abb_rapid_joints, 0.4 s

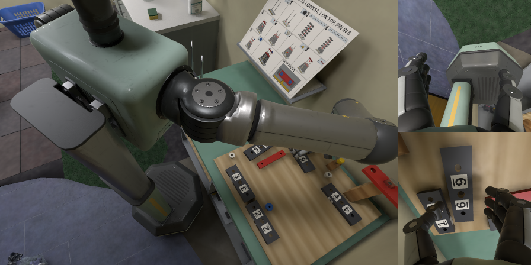R joints 90 69 -123 79 -57 5 -42, 456 -569 894, 0 0 -100, -81 59 0, 75, tips 0 -48 145, 23 45 146, 0 45 146, -23 45 147. L joints -1 25 -107 24 0 10 -89, -22 362 471, -17 -12 -98, 96 -25 -13, 126, tips 0 76 145, 23 -74 147, 0 -74 147, -23 -74 147. Torso joints 858. Base. Camera -148 -370 1701, 43 28 -86, 57 -82 2
T_ROB_R: MoveAbsJ [89.5,69.3,-123.1,79.1,-57.0,5.5,-42.5], vmax, fine, tool0;
T_ROB_R: g_MoveTo 75.4;
T_ROB_R: Set_thumb [0.0,-47.7,144.9];
T_ROB_R: Set_index [23.0,45.4,146.2];
T_ROB_R: Set_middle [0.0,45.4,146.5];
T_ROB_R: Set_ring [-23.0,45.4,146.7];
T_ROB_L: MoveAbsJ [-0.8,24.9,-106.5,23.7,0.1,9.9,-89.5], vmax, fine, tool0;
T_ROB_L: g_MoveTo 126.1;
T_ROB_L: Set_thumb [0.0,75.7,144.9];
T_ROB_L: Set_index [23.0,-74.1,146.5];
T_ROB_L: Set_middle [0.0,-74.1,146.5];
T_ROB_L: Set_ring [-23.0,-74.1,146.5];
Set_torso [858.0];
Set_base [0.0,0.0,0.0];

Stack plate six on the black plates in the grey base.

T_ROB_R: MoveAbsJ [88.5,69.0,-123.1,78.6,-56.1,5.6,-42.5], vmax, fine, tool0;
T_ROB_R: Set_index [23.0,45.7,146.2];
T_ROB_R: Set_middle [0.0,45.4,146.4];
T_ROB_R: Set_ring [-23.0,45.7,146.7];
T_ROB_L: MoveAbsJ [-0.8,24.9,-106.5,23.8,0.1,9.9,-89.5], vmax, fine, tool0;
Set_base [0.1,0.1,0.0];
